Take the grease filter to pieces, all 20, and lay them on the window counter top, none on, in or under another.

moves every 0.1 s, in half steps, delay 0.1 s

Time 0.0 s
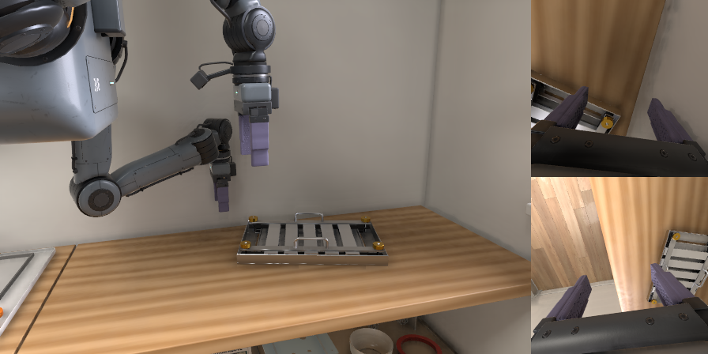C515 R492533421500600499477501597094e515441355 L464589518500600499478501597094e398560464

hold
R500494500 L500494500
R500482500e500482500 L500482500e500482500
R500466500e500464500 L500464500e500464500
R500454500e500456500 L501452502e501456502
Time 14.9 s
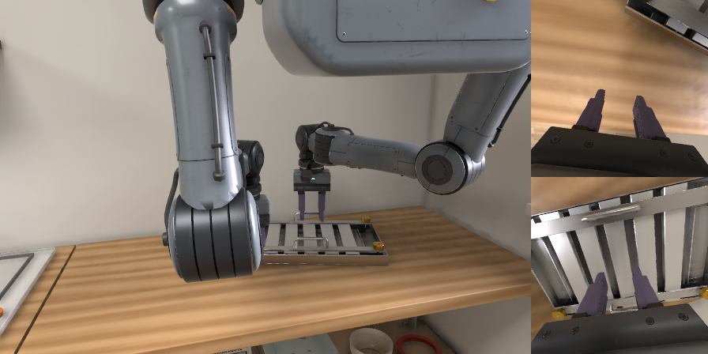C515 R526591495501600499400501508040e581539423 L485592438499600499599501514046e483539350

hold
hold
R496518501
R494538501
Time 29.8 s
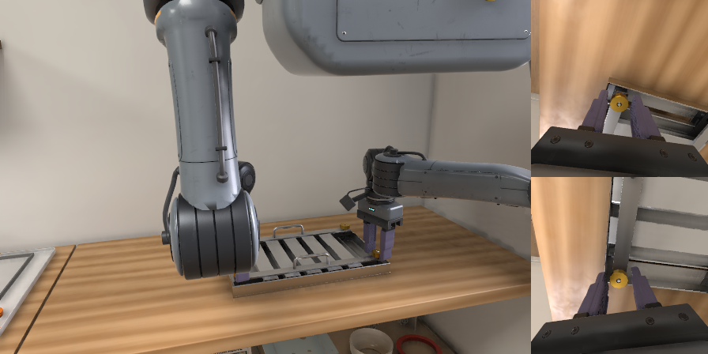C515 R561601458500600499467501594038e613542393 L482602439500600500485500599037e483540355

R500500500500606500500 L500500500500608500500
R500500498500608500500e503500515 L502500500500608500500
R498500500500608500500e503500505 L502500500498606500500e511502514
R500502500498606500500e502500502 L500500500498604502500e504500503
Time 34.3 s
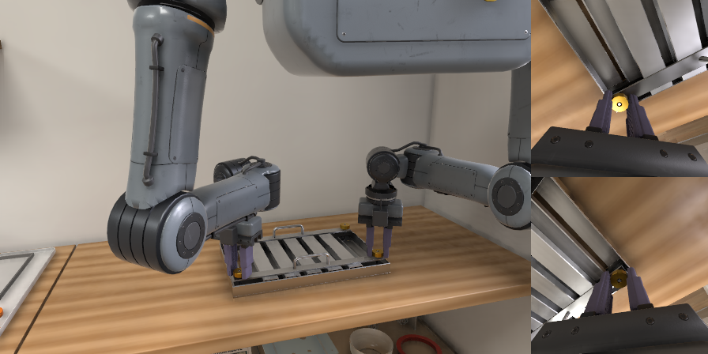C515 R561601458499600501600501495026e594542385 L481602438499600500597501476025e464541361

R498502500500396500500e502500502 L498498500500398500500e496500501
R500502500500414500515e508500500 L498498500500414500514e495500505
R500502500500452500511e508500500 L498498500500450500512e495500503
R498502500500484498500e506500501 Le496500501
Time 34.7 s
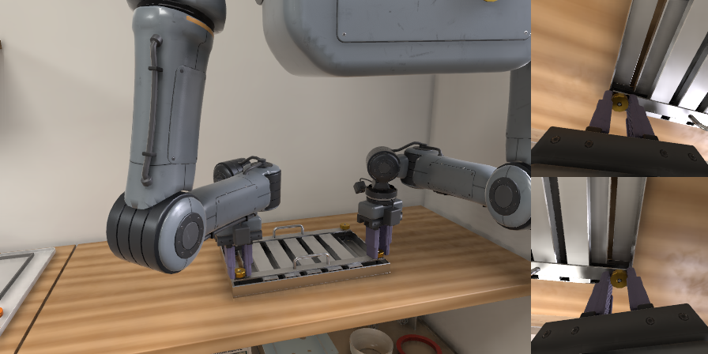C515 R562601458499600500584501554026e594542384 L481602438499600500593501537028e464541361

Re506500501 L500498500500498500500
R500500500500502500500 L500500500
hold
R500500502500508500500 L500500500500506500500
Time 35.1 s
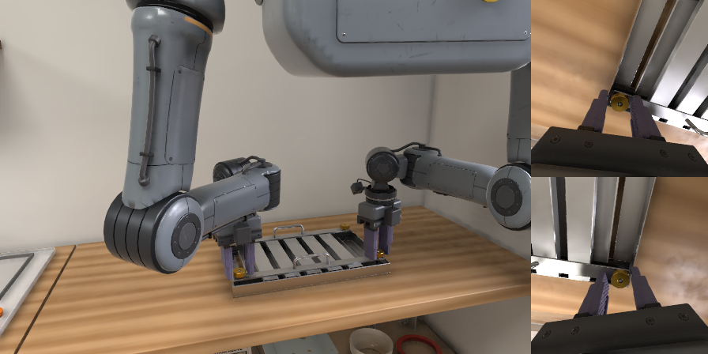C515 R561601458499600500583501555037e594542384 L481602438499600500593501538037e463541361

R500500502500538500500 L500500500500536500500
R500500502500572500500 L500502500500572500500
R500500498500596500500 L502502500500596500500
R500500500500610500500 L502500500500610500500
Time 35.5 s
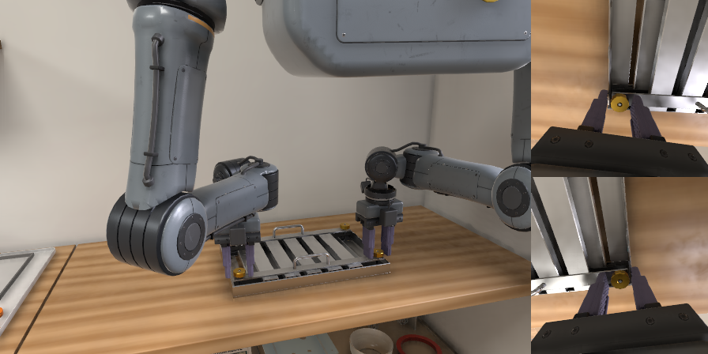C515 R561601458499600500598501520037e596542384 L481602438499600500600501501037e464541360

R498500500500614500500 L500500500500616500500
R500500500500616500500 L498500500500616500500
R500500498502616500500 L500500500500616500500
R500500500502616498500 L500500500500616498500
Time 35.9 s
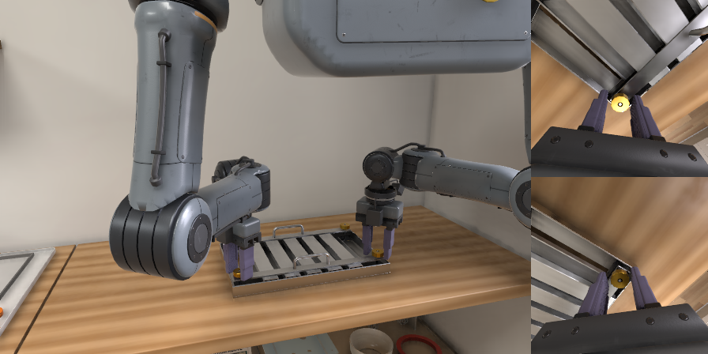C515 R561601458500600501570501429037e603541381 L480602439499600500555501416037e468540354

R500500500500616500500 L500500498500616498500
R500498500500616500500 L500500498500616500500
R500500500500616500500 L498502500500616500500
R502500502500616500500 L500500502500616498500
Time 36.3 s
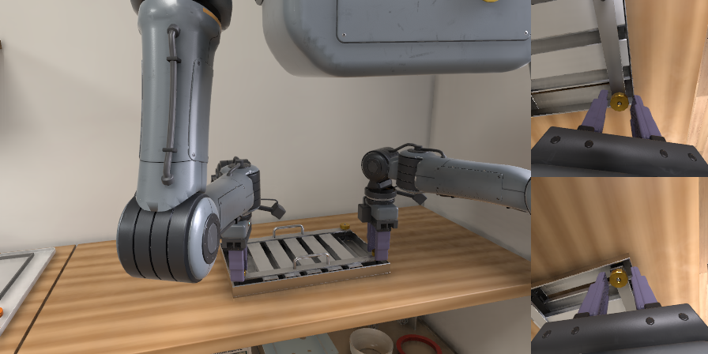C515 R561601458501600501488501401037e608541381 L480602440500600500468500405037e471539350

R502500500500616500500 L502500500500616498500
R500500500500616500500 L500500500500616500500
R500500500500616500500 L500500500500616500500
R500500500500616500500 L500500500500616500500
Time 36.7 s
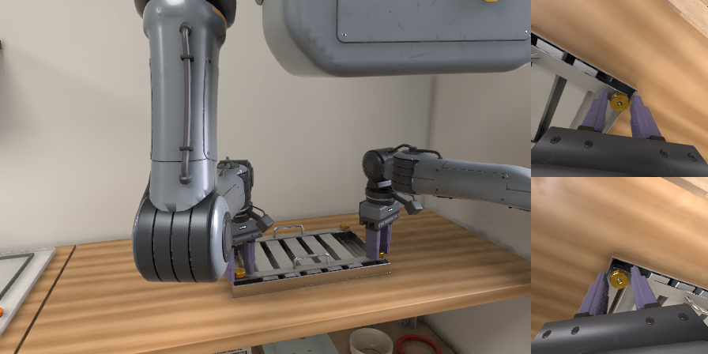C515 R561601458501600500415500448037e610541382 L481602440501600500406501466037e475539349

R502500500500616498500 L502500500500616500500
R502500500500616498500 L502500502500614500500
R500500500500616500500 L500500502500616500500
R498500500500616500500 L500500500500616500500
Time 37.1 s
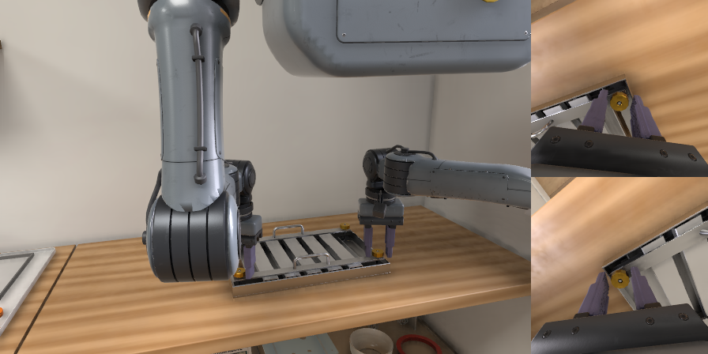C515 R562601458501600499406501535037e613541386 L482602440500600500415500552037e478540350

R500500500500614500500 L500500500500616500500
R500500500500614500500 L502500500498616500500e528504524
R500500500500616500500 L502500500498614500500e527504528
R500500500500616500500 L500500500500614500500e522504525
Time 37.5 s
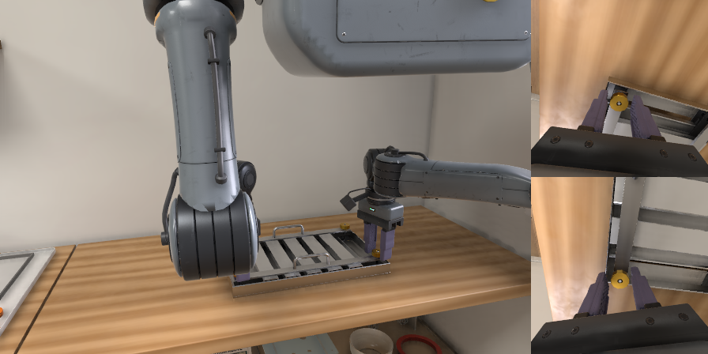C515 R562601458500600499468501595037e613542391 L482602439500600499487501599037e483541355

R498500500500616500500 L498500498500616500500e520504524
R498500500500616500500 L500502498500616500500e520504522
R500500502500614498500e503500517 L502502500500616500500e512502513
R502500500498612500500e504498501 L502500500498614500500e505500505
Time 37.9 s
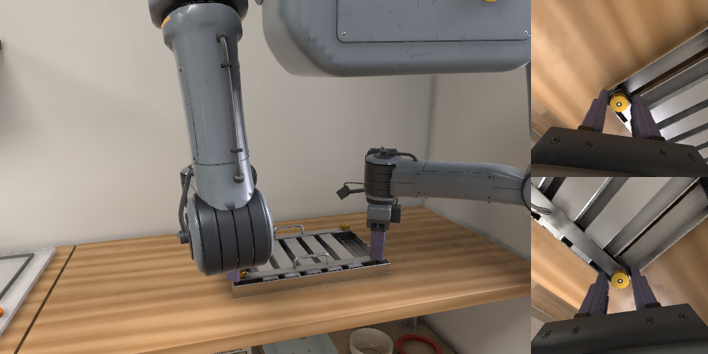C515 R561601458499600500554500584037e613542397 L482602438500600500570501572037e486541359

R502500498500604500500e500498500 L500500498498602500500e504498501
R500500500500586500478e502500502 L500500500500584500478e500500498
R500500500500550500500e502500502 L498500500500550500500e496500497
Le498500498
